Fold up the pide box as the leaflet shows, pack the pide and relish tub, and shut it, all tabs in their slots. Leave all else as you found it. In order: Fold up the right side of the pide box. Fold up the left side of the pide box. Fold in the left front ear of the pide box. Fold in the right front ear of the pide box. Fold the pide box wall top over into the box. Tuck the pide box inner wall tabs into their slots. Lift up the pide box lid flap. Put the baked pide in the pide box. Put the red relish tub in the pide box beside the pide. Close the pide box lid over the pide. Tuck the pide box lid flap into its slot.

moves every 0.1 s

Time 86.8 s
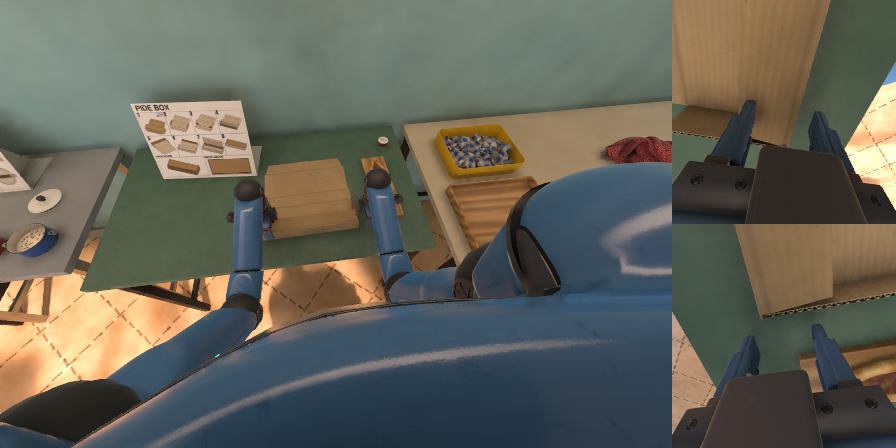C562 R532689359500600501483499599057e546649281 L441685344500600500517500401058e445643266

R497499500
R495498500
R494498500
R494498500499500499500
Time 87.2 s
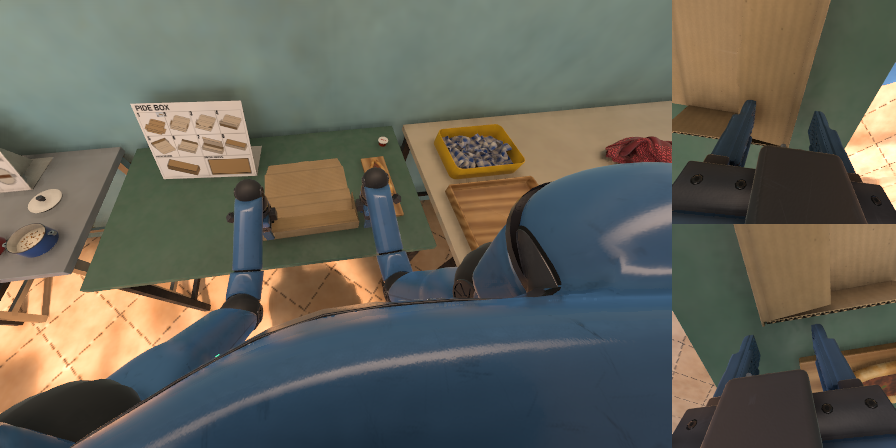C562 R530688358500600501483499599057e546649282 L441685344500600500517500401058e445643266

R494498499
R494498499
R495499499
R496500500
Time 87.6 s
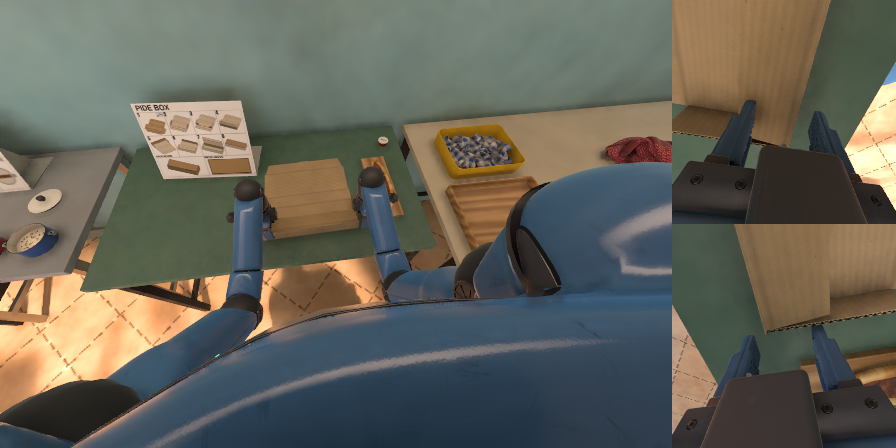C562 R528688358501600500483500599057e545649282 L441685344500600500517500401058e445643266

hold
R498500500
R498500500
R498500500
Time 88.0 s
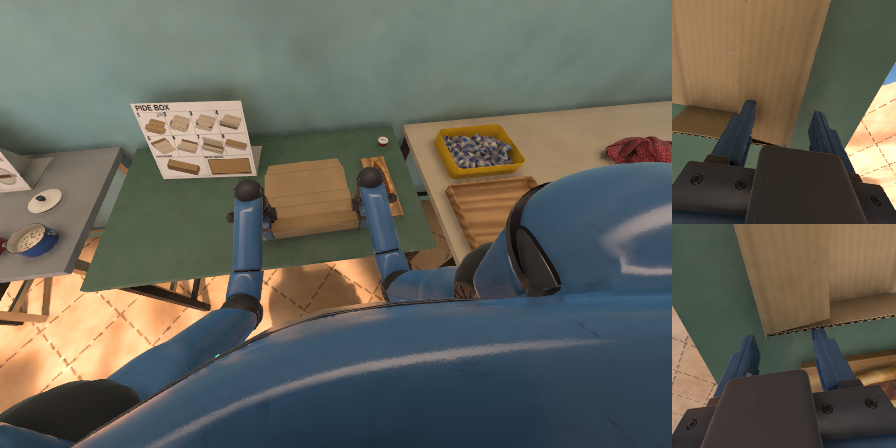C562 R527688358501600500483500599057e545648283 L441685344500600500517500401058e445643266

R498500500
R498500500
R498500500
R500500500 L500500500500500500500
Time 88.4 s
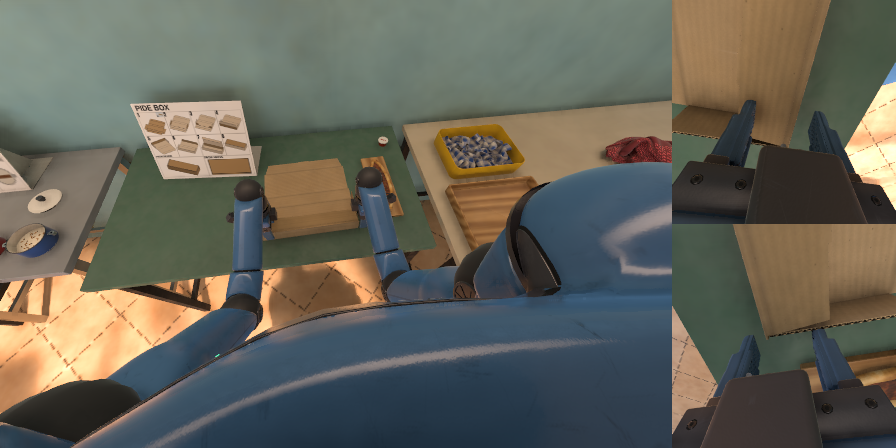C562 R527688358501600500483500599057e545648283 L441685344500600500517500401058e445643266

hold
hold
hold
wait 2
L500499500
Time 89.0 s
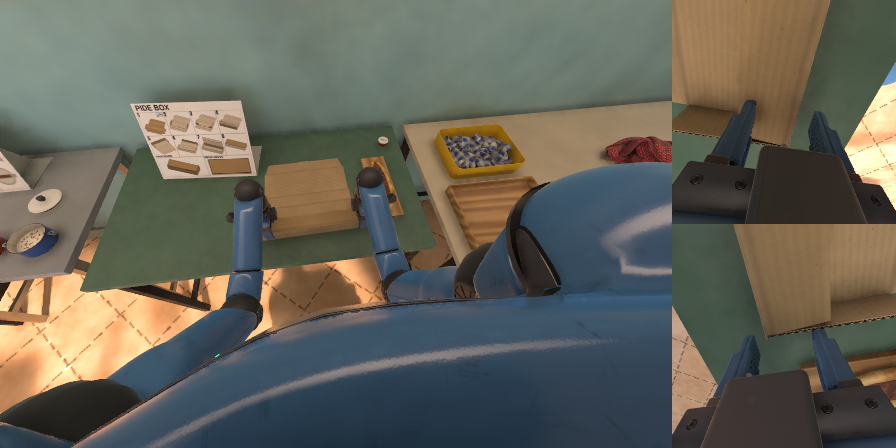C562 R527688358501600500483500599057e545648282 L441685344500600500517500401058e445643266

L500497499
hold
hold
L500503500
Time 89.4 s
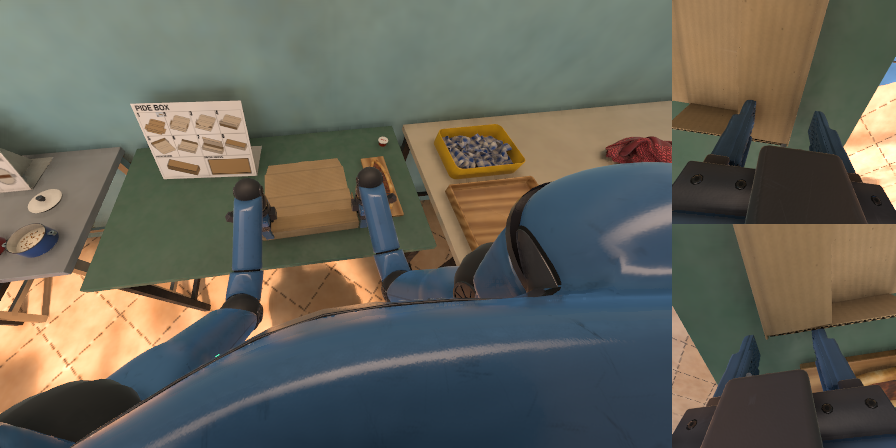C562 R527688358501600500483500599057e545648282 L441684344500600500517500401058e445643266

L500504500
hold
hold
hold
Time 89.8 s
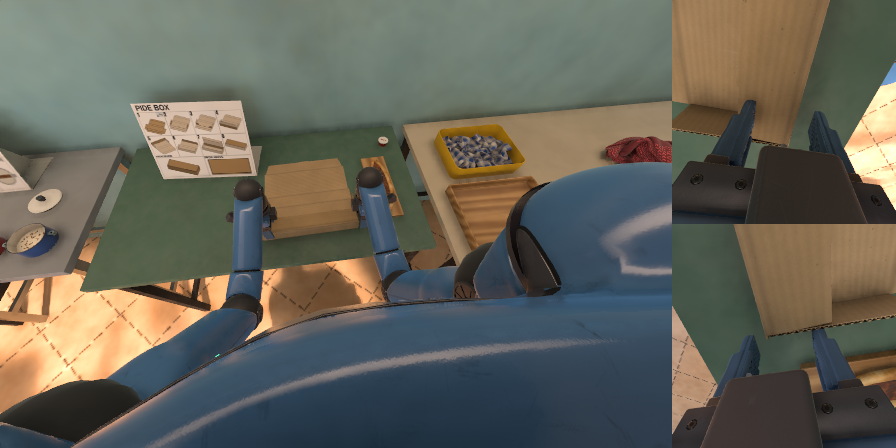C562 R527688358501600500483500599057e545648282 L441684344500600500517501401058e445643266

L500504499
L501506499
L501508499
L501508499
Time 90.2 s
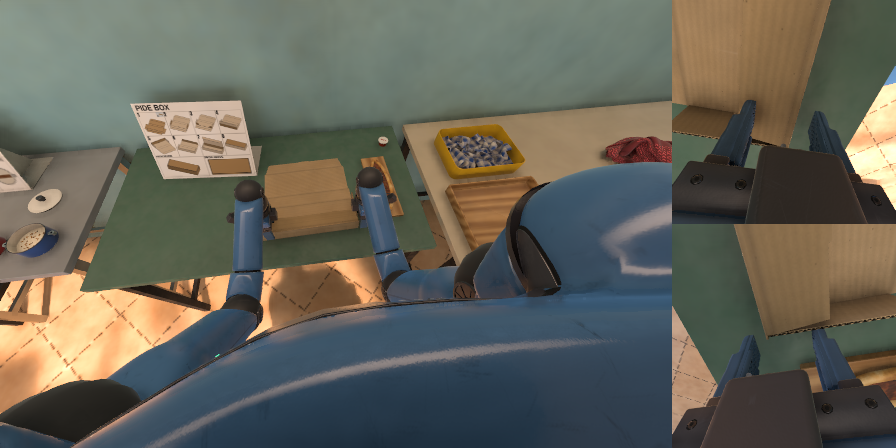C562 R527688358501600500483500599057e545648282 L441686344499600501517501401058e446643265

L500508499
L500508498
L500509497
L500510497
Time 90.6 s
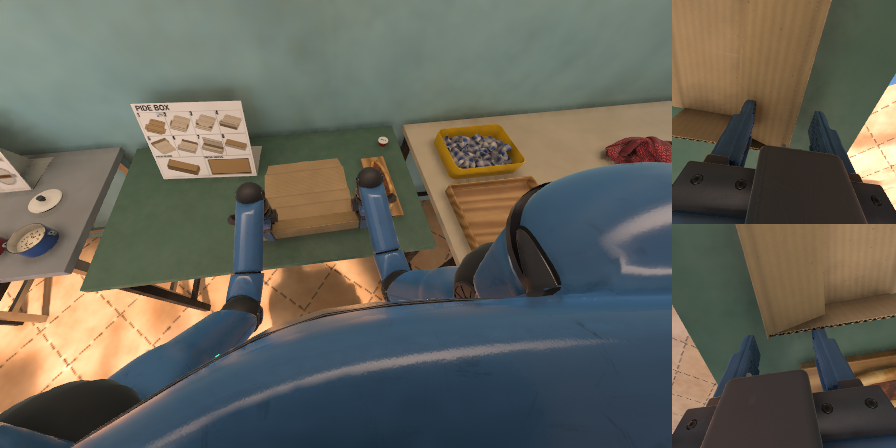C562 R527688358501600500483500599057e545648283 L441688344499600501517501401058e445643265

L499509497
hold
hold
L499506498498500500490
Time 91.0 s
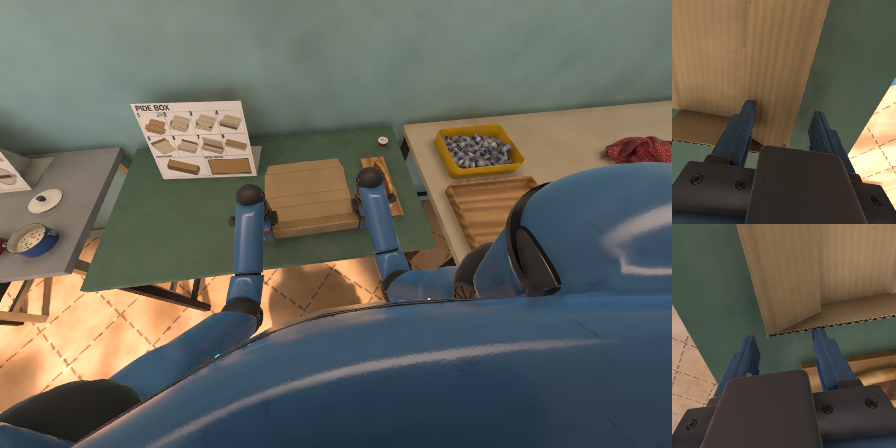C562 R527688358500600500483500599057e545648283 L441689343499600501516502401058e445644264

L499507500
L498508501498500500481
L499509501
L499510501498500499478
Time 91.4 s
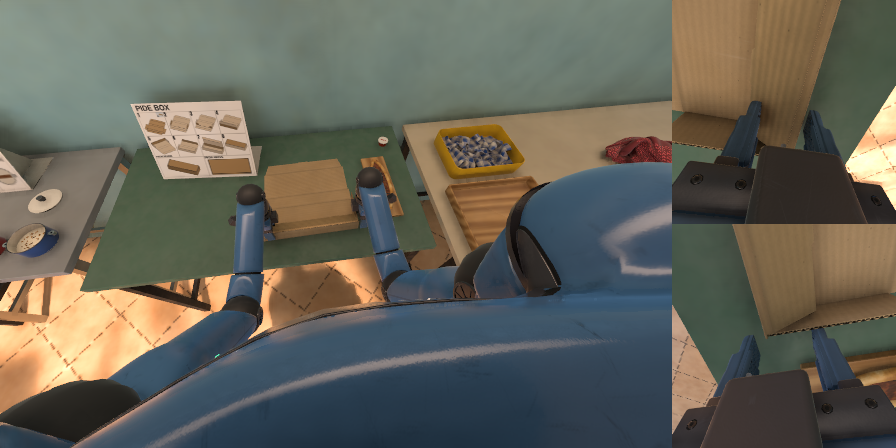C562 R527688358500600500483500599057e545648283 L441690344499600501516501401040e445643265

L500509499
L500510499499500500490
L500510499
L500511499500500500492
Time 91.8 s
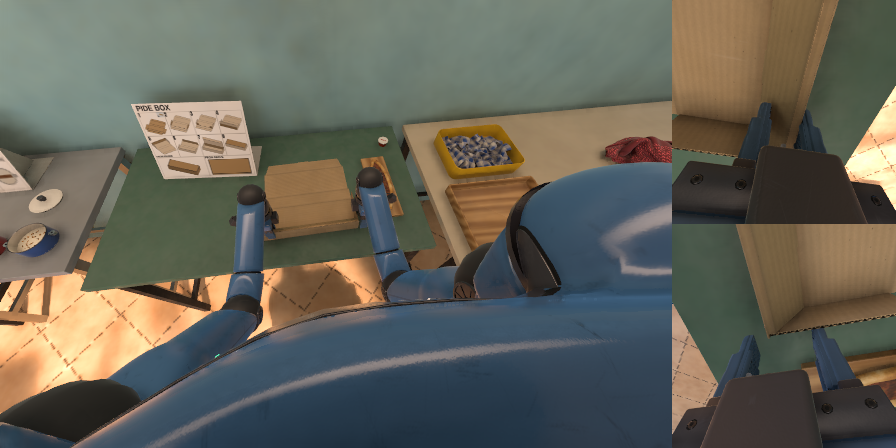C562 R527688358500600500483500599057e545649283 L441691344500600500516500401028e445643266

L500511498
L500512498500500500490
L500513497
L500513497
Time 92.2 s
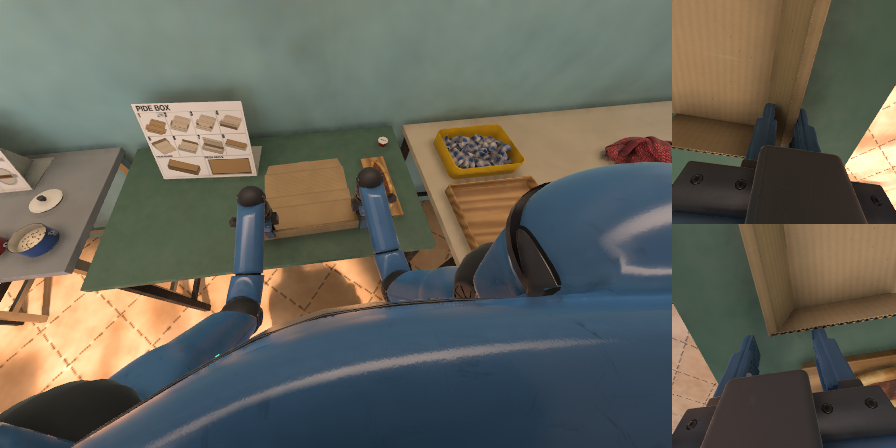C562 R527688358500600500483500599057e545649283 L441691344500600501516501401019e445644265

hold
hold
hold
hold
L501511497
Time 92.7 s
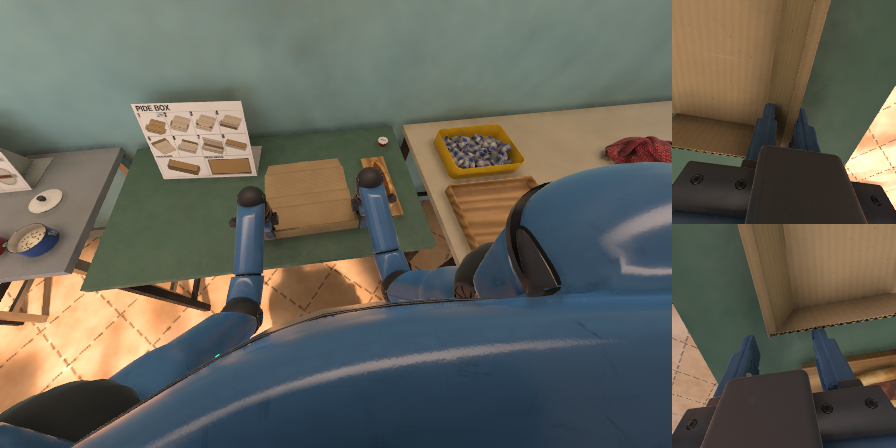C562 R527688358500600500483500599057e545649283 L441691344500600501516501401019e445644264

L501509498498499500504
L501507498
L501505498499500500492
L501504497
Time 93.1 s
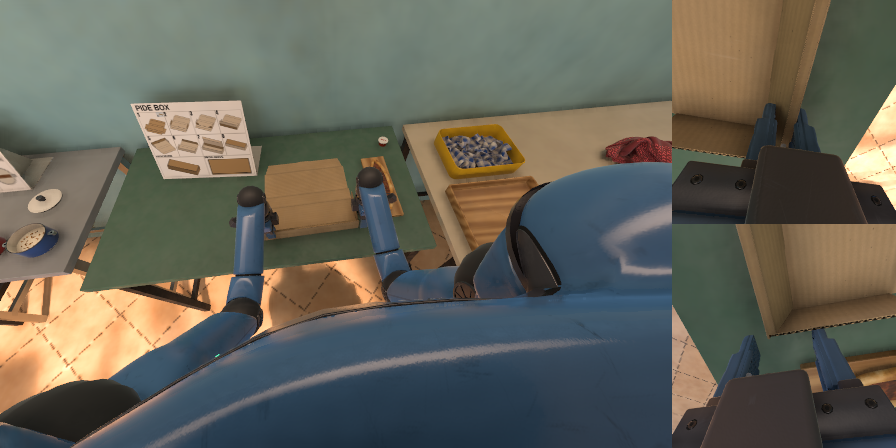C562 R527688358501600500483500599057e545648283 L441691343500600501516501401019e446644263

hold
L502503496
hold
hold
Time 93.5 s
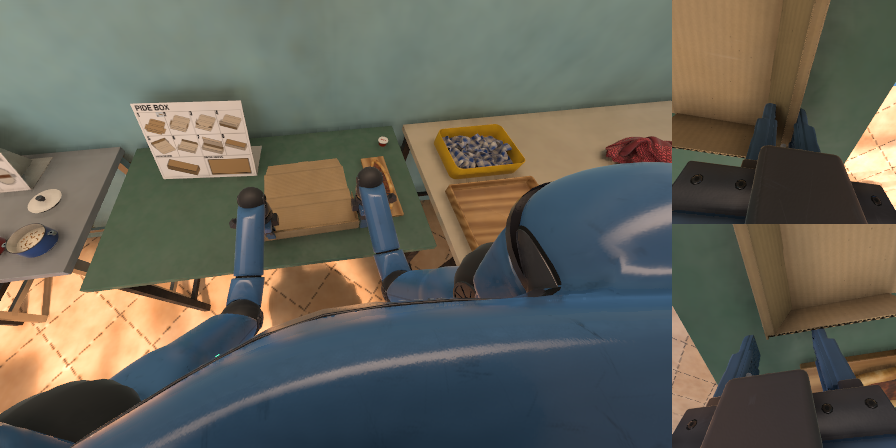C562 R527688358501600500483500599057e545648282 L441691342499600501516501401019e446644262

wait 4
L500503498
hold
hold
R501497501
R503492501500500501503
R499487501
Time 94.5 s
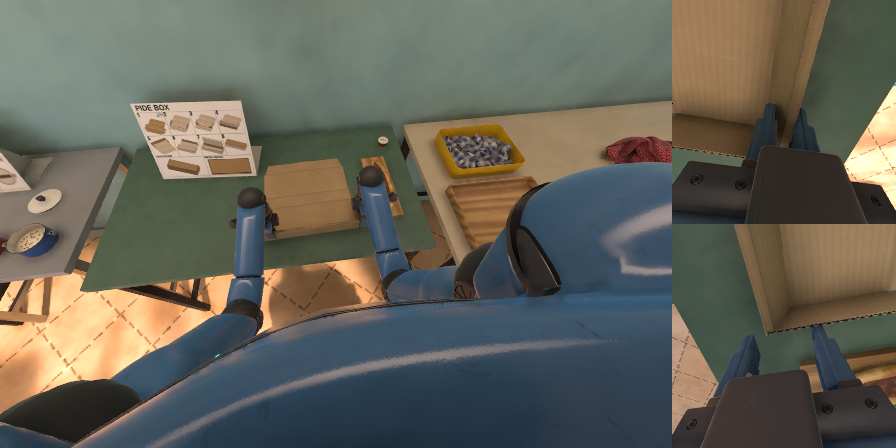C562 R528686358500600500483500599057e545648283 L441691342499600501516502401018e446644262

R492486499500500500496
R478490495
R466496493500500500491
R461499493
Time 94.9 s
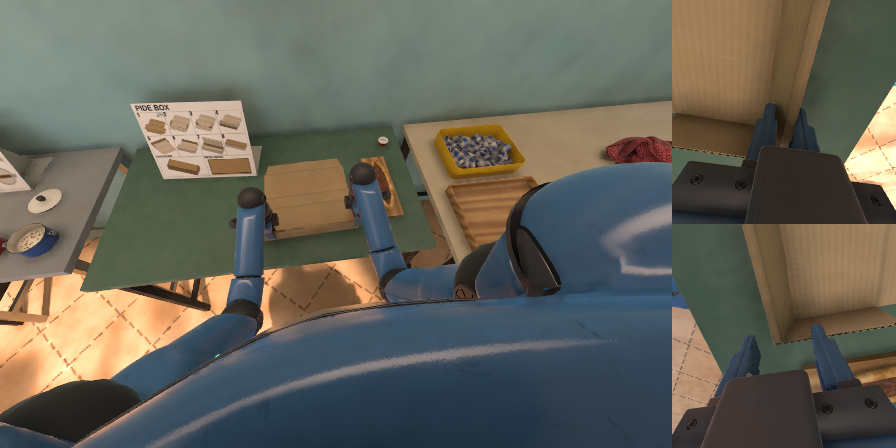C562 R518682356500600500483500599051e542648284 L441691342499600501516502401018e446644262

R462501493
R468508494
R475514496
R486511498
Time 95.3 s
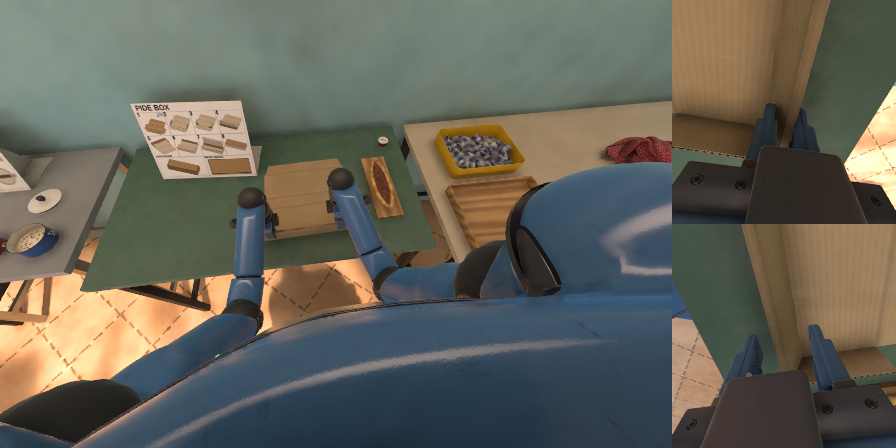C562 R504685354500600500483500599051e539647284 L442691342499600501516502401018e446644262

R495504499500500500503
R499500500
hold
R500500500500500501496
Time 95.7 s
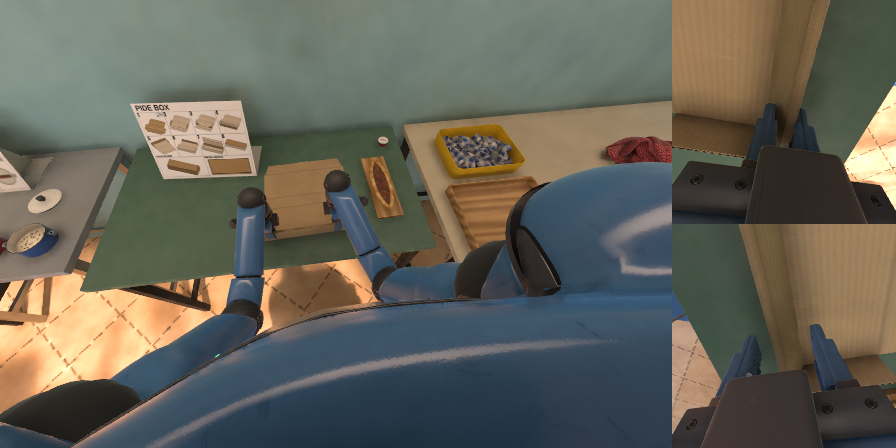C562 R503686353500600500483500599054e538647285 L441691342499600501516502401018e446644262

R500500500
hold
hold
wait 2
R500499499
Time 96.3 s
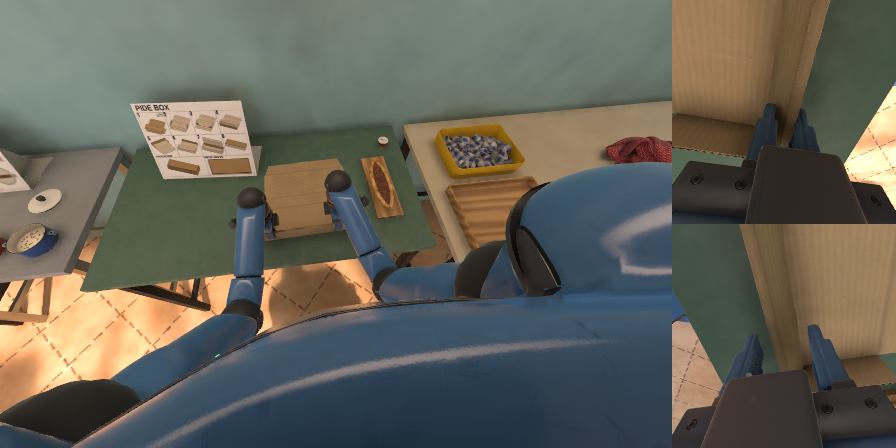C562 R503686353500600500483500599050e538647284 L441691342499600501516502401018e446644262

R500499498
hold
hold
R499508501
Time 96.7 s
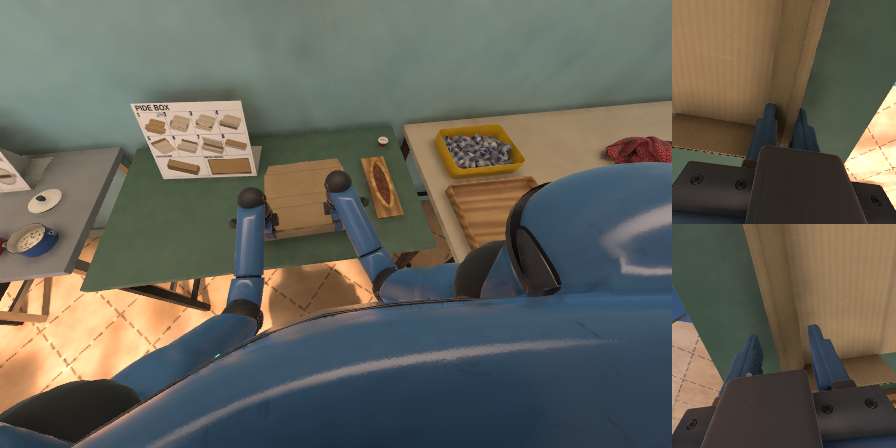C562 R503686353500600500483500599050e539648284 L441691342499600501516502401018e446644262

R499516502500500499496
R500518502
R500517502500500500488
R501515501
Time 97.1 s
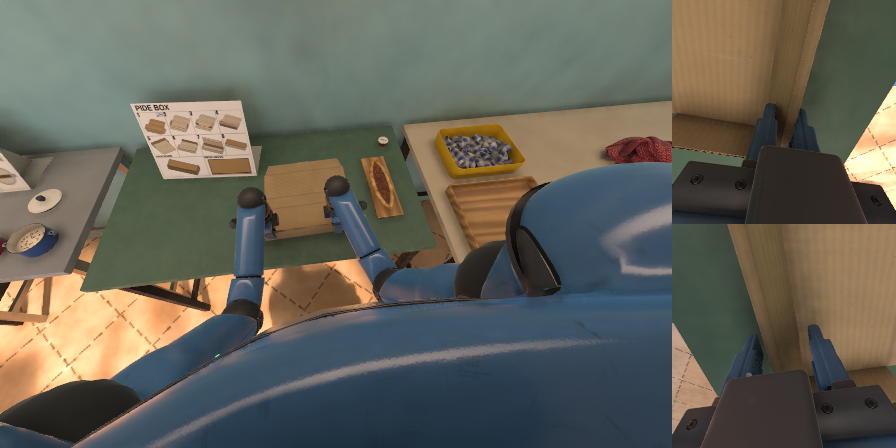C562 R503693354500600500483500599050e539648283 L441691342499600502516502401018e446644262

R501511500
R501506500
hold
hold
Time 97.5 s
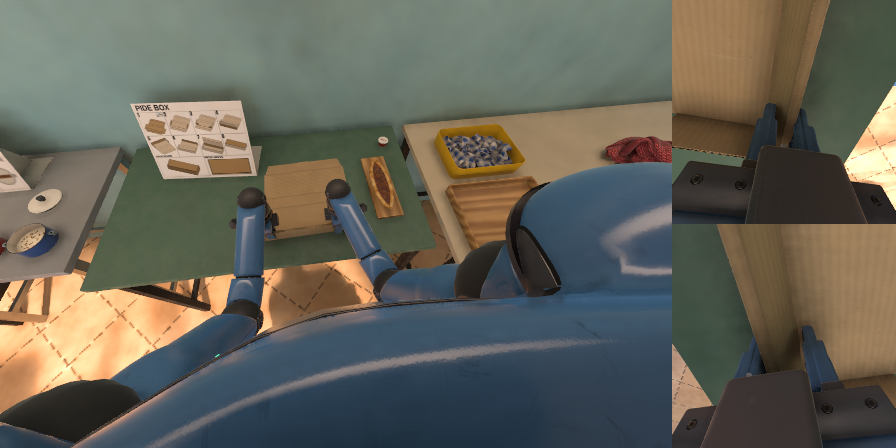C562 R503696354500600500483500599038e539648283 L441691342499600502516502401018e446644262

R500500500500500500490
hold
hold
hold
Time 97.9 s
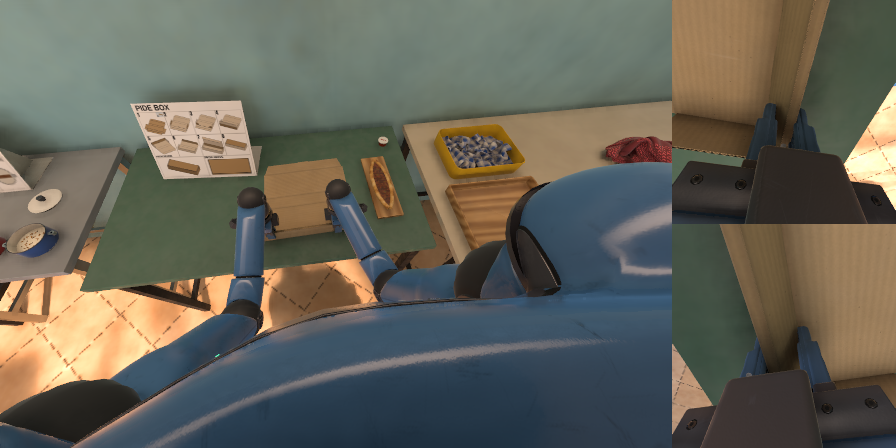C562 R503696354500600500483500599029e539648283 L441691342499600502517502401018e446644262

R500500500500500500493
hold
hold
L500504498
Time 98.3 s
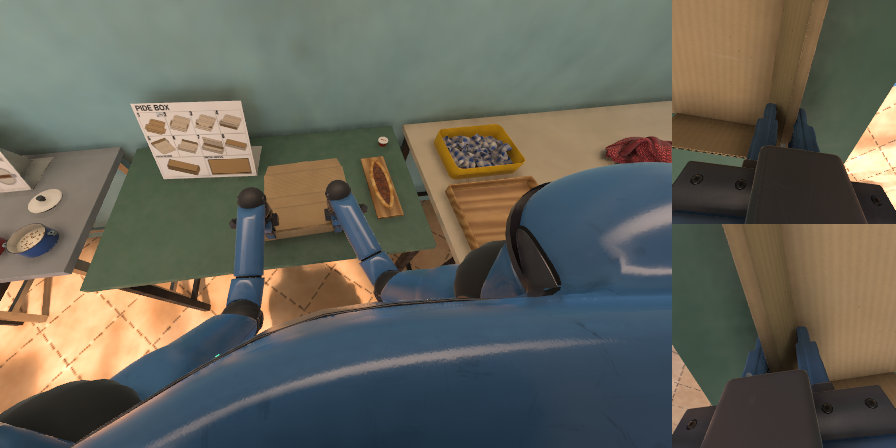C562 R503696354500600502483498599027e540648282 L441691342499600502517502401018e446644262

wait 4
R500500500498501500504 L500501499498500500515
R500500500498501500490 L500499500
hold
R500501499
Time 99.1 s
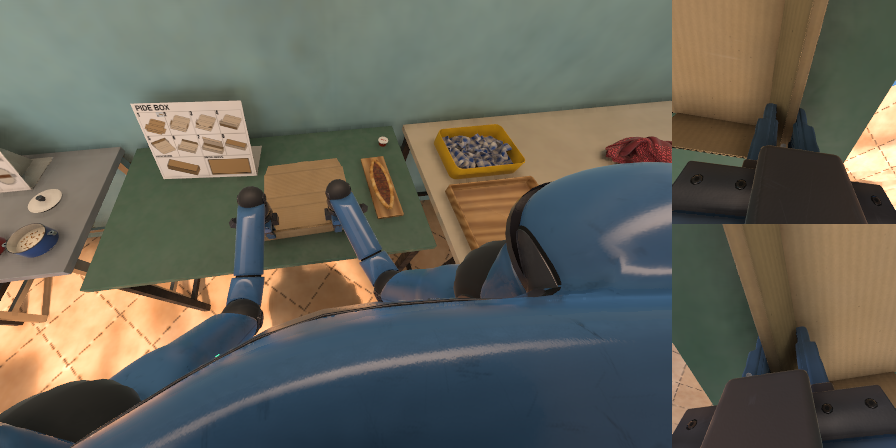C562 R503696354500600501483499599027e540648282 L442691342499600501517501401017e446644263

R501501498499500499500 L500500500
R501502496498500499490
R501502496497500499490
R501503495497500499490
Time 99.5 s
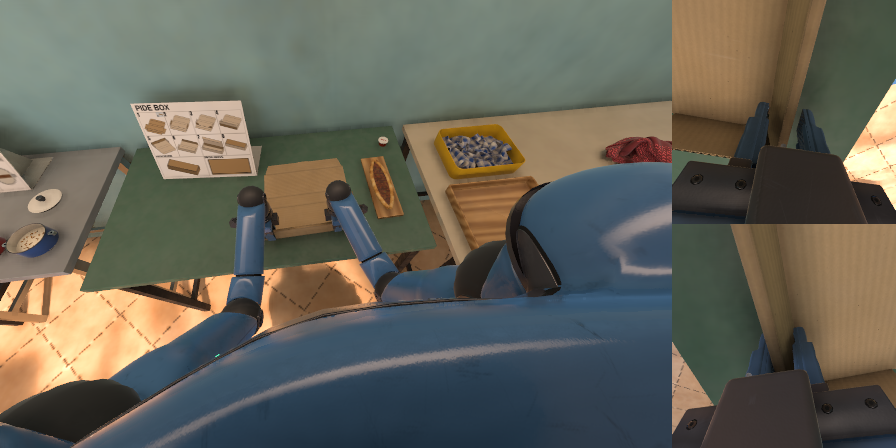C562 R503695353500600503483497599021e540648281 L442691342499600500517500401033e446644263

R502503495497500499490
R502503495496500499490
R502503496496500500490
R501503496496500500490
